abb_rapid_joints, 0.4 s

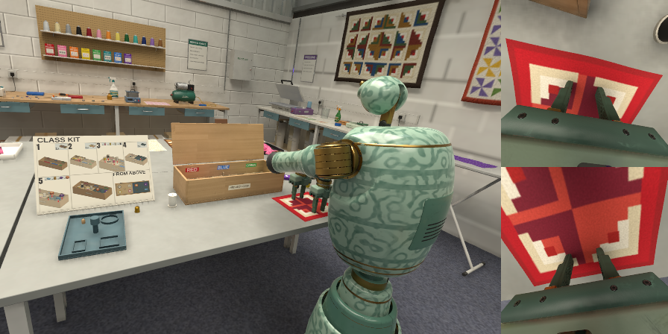R joints 97 20 -116 121 97 -82 130, 340 -59 813, 0 0 -100, -3 -100 0, 44. L joints 80 -2 -88 70 103 -103 -77, 489 -63 814, 0 0 -100, -3 -100 0, 43. Torso joints 280. Base. Camera -432 895 1368, 78 -54 -31, -54 -83 10
T_ROB_R: MoveAbsJ [97.4,19.8,-115.7,121.5,96.8,-81.6,130.4], vmax, fine, tool0;
T_ROB_R: g_MoveTo 44.1;
T_ROB_L: MoveAbsJ [80.5,-2.1,-88.5,69.5,103.2,-103.2,-77.3], vmax, fine, tool0;
T_ROB_L: g_MoveTo 43.2;
Set_torso [279.6];
Set_base [0.0,0.0,0.0];

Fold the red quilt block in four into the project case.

T_ROB_R: MoveAbsJ [97.1,19.8,-115.8,121.4,96.5,-81.5,130.4], vmax, fine, tool0;
T_ROB_L: MoveAbsJ [80.1,-2.3,-88.5,69.0,102.7,-102.8,-77.8], vmax, fine, tool0;
Set_base [-0.1,0.0,0.0];
